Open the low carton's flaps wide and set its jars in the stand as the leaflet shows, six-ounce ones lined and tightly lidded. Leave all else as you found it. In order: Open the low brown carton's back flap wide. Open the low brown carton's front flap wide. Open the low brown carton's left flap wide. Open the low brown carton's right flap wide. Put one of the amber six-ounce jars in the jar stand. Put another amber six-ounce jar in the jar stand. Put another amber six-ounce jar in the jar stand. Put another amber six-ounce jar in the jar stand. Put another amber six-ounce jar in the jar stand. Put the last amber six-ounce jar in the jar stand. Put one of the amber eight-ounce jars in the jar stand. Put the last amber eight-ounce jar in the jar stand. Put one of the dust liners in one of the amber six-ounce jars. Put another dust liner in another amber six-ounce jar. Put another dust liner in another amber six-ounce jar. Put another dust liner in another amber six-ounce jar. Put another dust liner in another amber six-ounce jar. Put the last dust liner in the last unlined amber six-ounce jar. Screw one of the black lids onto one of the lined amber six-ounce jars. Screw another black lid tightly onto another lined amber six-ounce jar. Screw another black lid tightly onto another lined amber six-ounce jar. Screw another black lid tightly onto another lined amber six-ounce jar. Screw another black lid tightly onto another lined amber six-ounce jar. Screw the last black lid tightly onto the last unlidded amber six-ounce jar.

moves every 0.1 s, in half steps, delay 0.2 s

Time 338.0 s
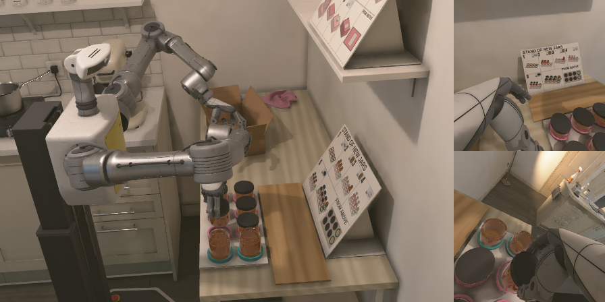C530 R480736575500598522489522403066t512512634i526593635m507594635r489547560e478655509 L488713647507586450401501488093t510504634i526395636m507394635r489457571e425642741

R513482477535414469500t501538491 L483496363484500499500e637500407
R515484475537416465500t501538491e413502371 L485504360486500499500e640514391
R517484475538420459500t501538491e397512368 L489520362488500498500e637530375
R515486475538424453500t501538491e383522372 L495536366492498498500e631546363
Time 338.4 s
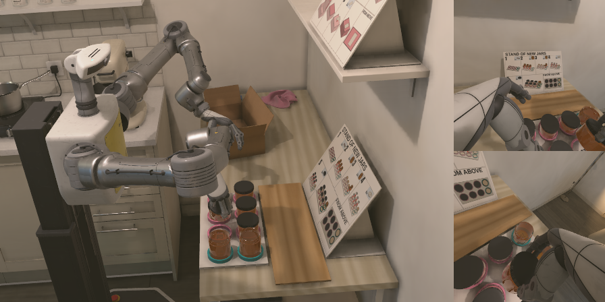C530 R483732573496590544552540425066t512512634i526593635m507594635r489547560e465653485 L485712619507580440401500488093t510504634i526395636m507394635r489457571e453641723

R513488477536432453500t501538491e382526390 L501550374496498498500e615560358
R511488480534442457500t501538491i497480499 L506560382e591566360
R509490486527456467500t501538491 L506564404498500498500e564566384
R508494490519472477500t501538491 L505562428
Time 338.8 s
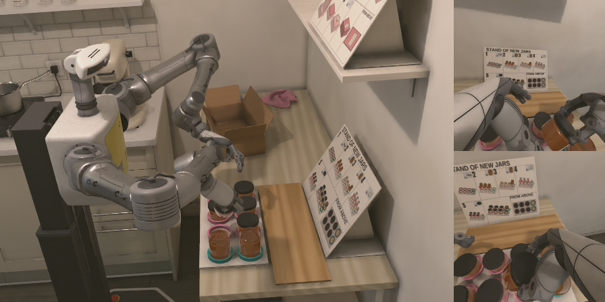C530 R486729569493577563592530473066t512512634i526593635m507594635r489547560e443657463 L485719591508577436401500488093t510504634i526395636m507394635r489457571e476652694

R504496498512486488500t501538491i497480498 L506556452
Rt501538491 L505546468
Rt501538491 L501526486
Rt501538491 L500508498
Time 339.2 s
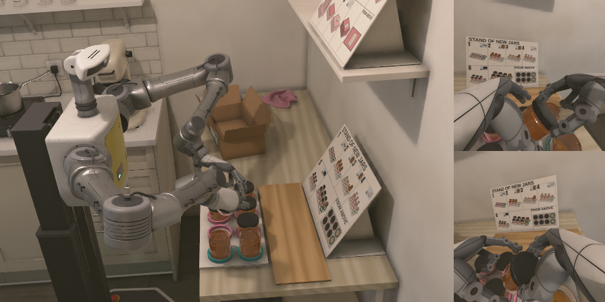C530 R488728568492571570598517494066t512512634i526593636m507594635r489547560e436658459 L487732576508576436401500488093t510504634i526395636m507394635r489457571e483663679

Rt501538491
Rt501538491
Rt501538491
Rt501538491
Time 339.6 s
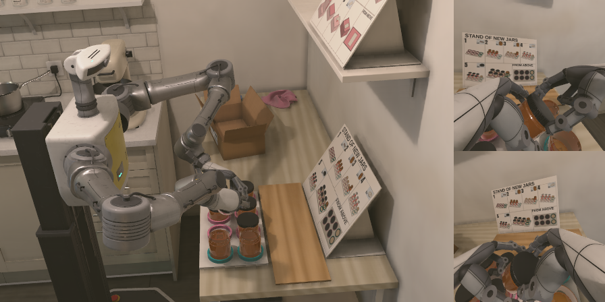C530 R488728568492571570598518494066t512512634i526593636m507594635r489547560e436658459 L487734574508576436401500488093t510504634i526395636m507394635r489457571e484664678

R498498504t501538491 L498498504
R498498506t501538491 L498500508
Rt501538491
Rt501538491
Rt501538491
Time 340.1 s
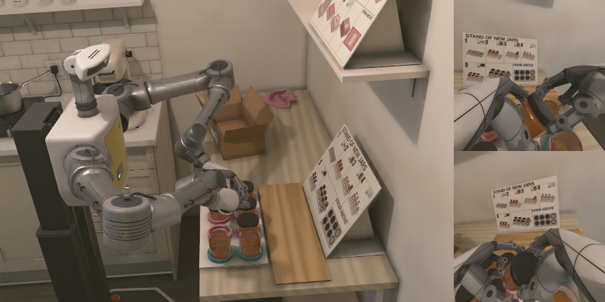C530 R488728568492570570598518494066t512512634i526593636m507594635r489547560e437659459 L487734575508576436401500488093t510504634i526395636m507394635r489457571e484664679

R498498502t501538491
Rt501538491 L498498502t500498500m500501500
Rt501538491 Lt501495500i500504500m500505500
R496498502t501538491 Lt501492500i500507500m500508500
Rt501538491 L500498502t502490500i500509500m500510500
Rt501538491 Lt502490500i500510499m500511500
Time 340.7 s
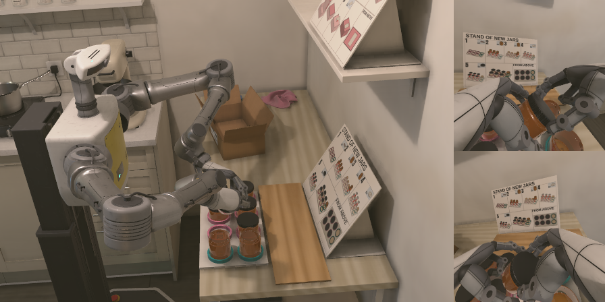C530 R488728568492570570598518494066t512512634i526593636m507594635r489547560e437659459 L487734575508576436401500488083t511498634i526399636m507399635r489457571e484664679

Rt501538491 L498498502t502489500i500510500m500511500
Rt500538491 Lt500501500i500510500m500511500
Rt500538491 Li500505500m500503500
Rt500538491 Lt501485500i500505500m500505499r500500499
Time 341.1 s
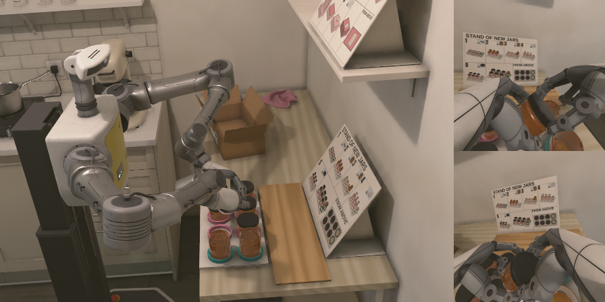C530 R488728568492570570598518494066t512512634i526593636m507594635r489547560e436659459 L488734575508576436401500488066t512492634i526410636m507410636r489457571e484664679

Rt500539491 Lt503468496i499510499m500510497r500500497
Rt500539491 Lt504458492i499516498m499516496
Rt500538491 Lt503461492i498518498m499517496r500500497
Rt500538491 Lt503460491i498520497m499520495r500500497
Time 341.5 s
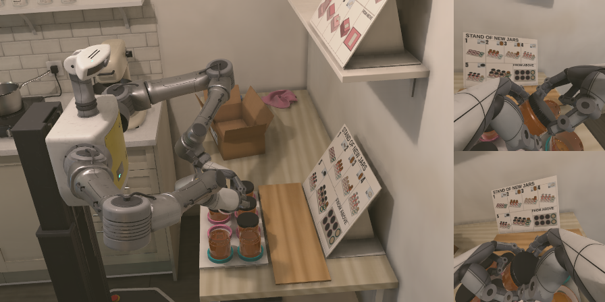C530 R488728568492570570598518494066t512512634i526593635m507594635r489547560e436659459 L487734575508576436401500488063t512489634i526410636m507411635r489457568e484664679

Rt500538491 Lt503461491r500500497
Rt500538491 Lt503461491r500500497
Rt500538491 Lt503461491r500499497
Rt500538491 Lt503460491r500499497
Rt500538491 Lt503460491
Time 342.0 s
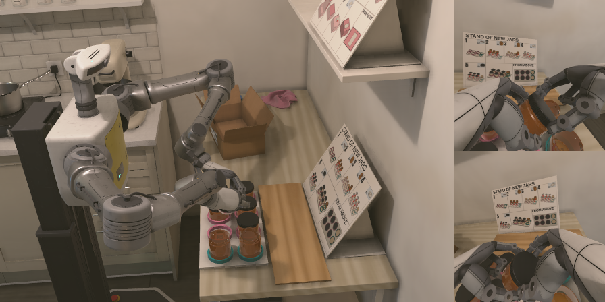C530 R488728568492570570598518494066t512512634i526593635m507594635r489547560e436659459 L487734575508576436401500488062t512489634i525411636m507411635r489457565e484664679

Rt500538491 Lt503460491r500499498
R498498504498510510500t500538491 Lt503460491
R498498504497526526500t500538491 Lt503460491r500498499
R498498504494544546500t500538491 Lt503460491
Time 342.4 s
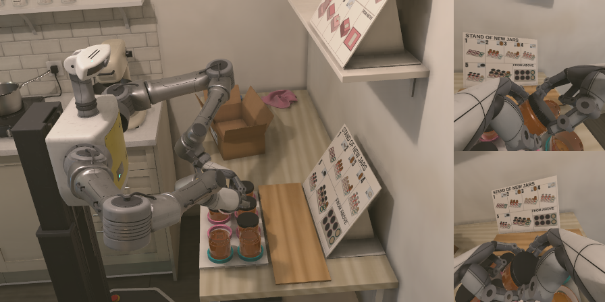C530 R488728568492570571598520491066t512512634i526593635m507594635r489547560e437658459 L487734575508576436401500488062t512489634i525411636m507411635r489455561e484664679

R500498506492560562500t500538491e558482540 Lt503460491
R500498506491570570500t500538491 Lt503460491
R500498506491574572500t500538491 Lt503460491
R500498504491574574500t500538491 Lt503460491
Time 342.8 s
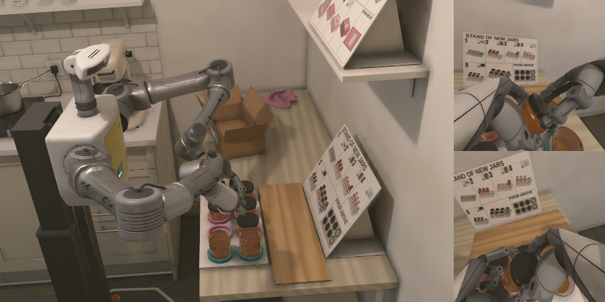C530 R488727568492570571572553456066t512512634i526593635m507594635r489547560e447655466 L488734575508576436401500488062t512489634i525411636m507411635r489454561e484664679

R500498504491572576500t500538491e556498550 Lt503460491
R500498504491572576500t500538491 Lt503460491
R500498504491572574500t500538491 Lt502460491
R500500504493574574500t500538491 Lt502460491
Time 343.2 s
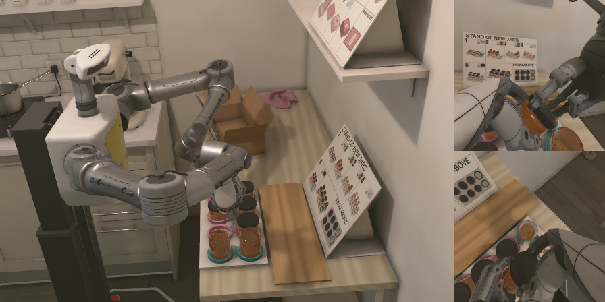C530 R489728568492571570515571431066t512512634i526593635m507594635r489547560e455655473 L488734575508576436401500488062t512489634i525411635m507411635r489454561e484664679

R500500502493574574500t500538491 Lt502460491
R500500502493574574500t500538491e525532519 Lt502460491
R500500502493574574500t500538491 Lt502460491
R500502500493574572500t500538491 Lt502460491
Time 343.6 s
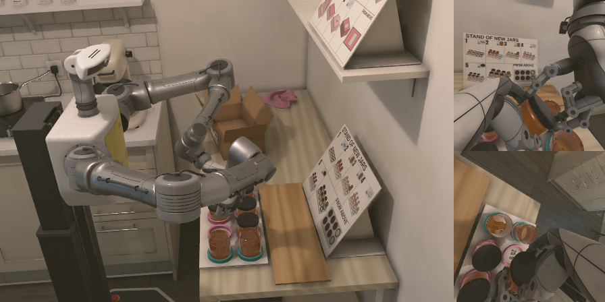C530 R489728568491571570445555437066t512512634i526594635m507594635r489547560e462659480 L488734575508576436401500488062t512489634i525411635m507411635r489454561e484664679

R498502500495574572500t500538491 Lt502460491
R498502500495574572500t500538491e496542488 Lt502461491
R498502500495574572500t500538491 Lt502460491
R498502500493574570500t500538491 Lt502460491
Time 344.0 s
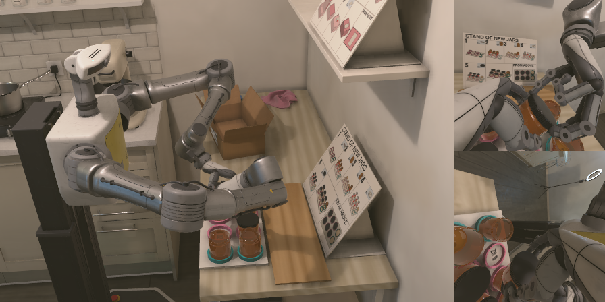C530 R489728568490571570401503484066t512512634i526593635m507594635r489547560e464668480 L488734575508576436401501488062t512489634i526411635m507411635r489454561e484664679

R496502500493574570500t500538491 Lt502461491
R496502500493576570500t500538491 Lt502461491
R496500500493576572500t500538491e452518452 Lt502461491
R496500500494568564500t500538491m500481497 Lt502461491
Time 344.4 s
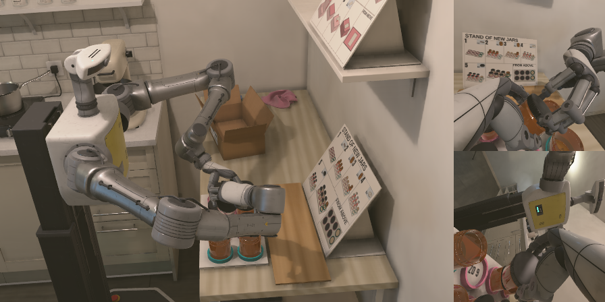C530 R489729568490571570413460528066t512512634i526593635m507594635r489547560e460673475 L488734575508576436401500488062t512489634i525411635m507411635r489454561e484664679

R496500500496554550500t500538491 Lt502462492
R496500500497538532500t500538491 Lt501463492i499522497m500522494
R498500500499520516500t500538491m498479496 Lt501463493
Rt500537491 Lt501464493
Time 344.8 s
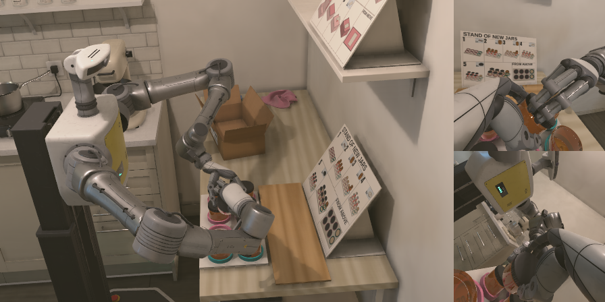C530 R488728568490570571456433560065t512513634i528593635m509596636r489547560e450675466 L487734575506576436401499490061t512487633i526410636m507410636r489454561e483664680

R500502500t500537491 Lt501464492
Rt500537491 Lt501464492
R498500500498512508500t500537491 Lt501464492
R498500500497522520500t501537491 Lt501464492
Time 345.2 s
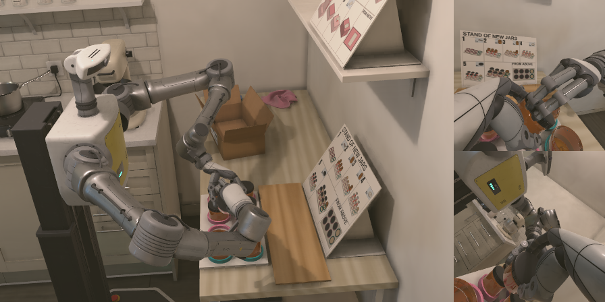C530 R488729568490570571459432561065t512513634i528593635m509596636r489547560e449676465 L488735575506577436401499489061t512487633i526410636m508410636r489453561e484664680

R498500498495530528500t501537491 L496494504500496496500t501464492
R498502498495530528500t501537491 Lt501463492i498520497
R498502498497526522500t501537491 Lt501463492
R500502500497518514500t501537491 Lt501463492
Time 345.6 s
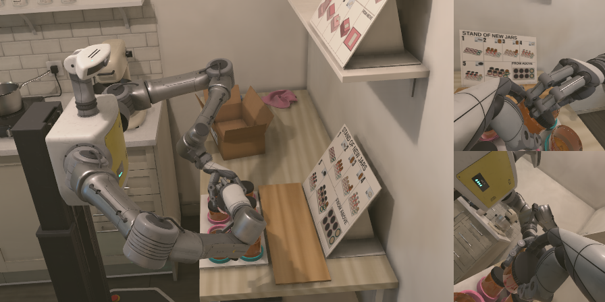C530 R488728568490570571478429567065t512513634i529593635m511597635r489547560e445676462 L487734575505577436401497490061t512488633i526411636m508410636r489453561e483663680

R502502500t502537492m496477496 Lt501463492
Rt502537492 Lt501463493
Rt502536492m496476496 Lt501463493
R502502500500506504500t503536492 Lt500481498i499510499m499511498r500500499
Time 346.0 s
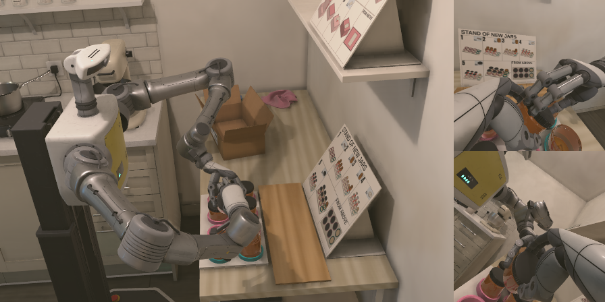C530 R488728568491570571484429568065t513513634i529593635m511597635r489547560e444676461 L487735575504577436401497490061t512488633i526411636m508410637r489453562e483663680

R502502500500504502500t503536492 Lt500499500i500499500m500499500r500500501
R502502500498502500500t503536492 L496494506t500500499r500500501
R500500500498500498500t504536492 L496494506t500501500i500501500r500500501
Rt504537492m499477496 L494486512i500502500m500501499r500500499
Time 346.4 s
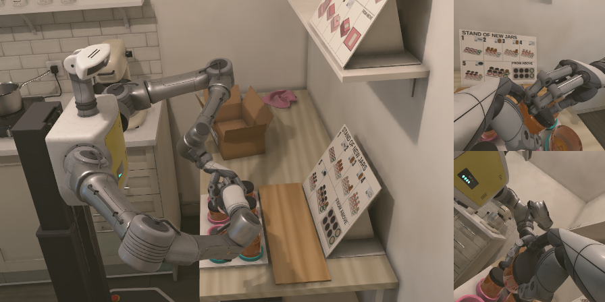C530 R488729568491570571483429568065t512513634i526593635m508596636r489547560e444676462 L488734575506577436401498489066t512489633i526407636m507407637r489453562e483663680

R498500502500498496500t504537492 L493470526t500501500i500501500r500500499
Rt504537492 L492450546t499504500i500498500m500497500r500501500
R498498504500496494500t504537492 L489434566t499507500i499494500m500493499r500502504
R494498506498492490500t504538492m500478496 L489428590t499508500i499490500m500491499r500501505
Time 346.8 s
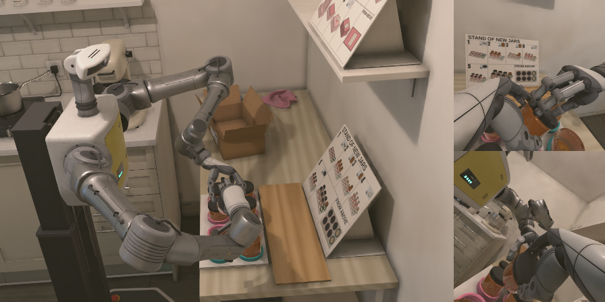C530 R488729568491570571481429568065t512513634i526593635m507596636r489547560e445676462 L487729580508577436401500488068t512491633i526406636m508407636r489453562e481659685

R492498508495482484500t504538492 L490432610t499508500i500490499m499491499r500501506e423430625
R488500512491470474500t504538492 L491440622502500500500t499507501i500492500m499493500r500501505e403438638
R485502519485456463500t504538491m500479496 L495452628504500502500t499505500i500496500r500502504e383448639
R481502525480442453500t504538491e562460554 L501466634508500502500i499500500m500499500e369462633
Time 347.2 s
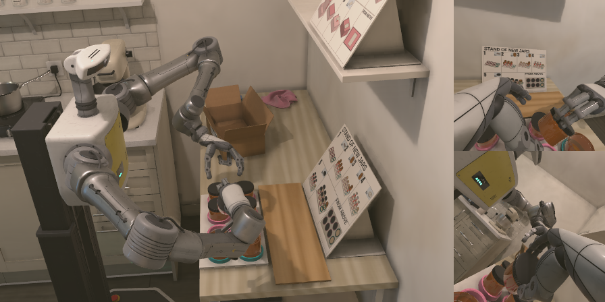C530 R487729569491573568465434566065t512512634i526592635m507595636r489547560e448675464 L485715601509577436401501487091t510502634i526394635m507395635r489455569e467646708

R479504527474432449500t504538491e571448569 L507484638512502502500i500502500e360478619
R477502529468426451500t504538491e575438585 L511496638516502503500r500500501e364490601
R477504531462422455500t504538491 L513502636516500503500e369502583
R479506529458420460500t504538492 L515504634516500501500e375510569
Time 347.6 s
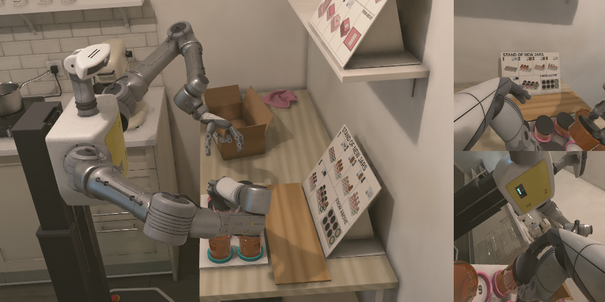C530 R484731572491584554425459552065t512512634i526592635m507595636r489547560e457668472 L486712625508581441401501488093t510504633i525394636m507394635r489456571e446641728

R483510523459418466500t504538492 L515506634516500501500
R489516516461414471500t504538492 L515506634518500503500
R492522512461412477500t503538491 L515506634518500503500
R496528508465410481500t503538491e545468640 L515508630518500501500
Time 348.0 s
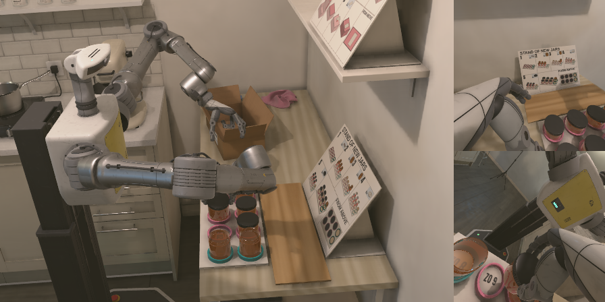C530 R480734577494597522400494500065t512512634i526592635m507595636r489547560e474653500 L489713657506588452401500487093t510504633i526394636m507394635r489456571e413644745

R496530504473408485500t503538491 L515506628518500501500
R496530500484410491500t503538492 L510504610516500501500
R496528498492416496500t503538492i498482499 L507502582512502502500
R498524496498430498500t503538492 L504502548508500500500
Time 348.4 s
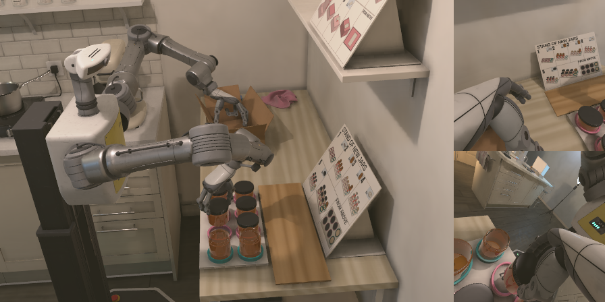C530 R480741577499600501420500441065t512512634i526592635m507595636r489547560e481649524 L492715683505593463401500487093t510504633i526394636m507394635r489456571e397648749

R498518496500448498500t503538491 L501500518504500500500
R498510498500468500500t503538491 L498498500
R496502498498486500500t503538491
Rt503538491
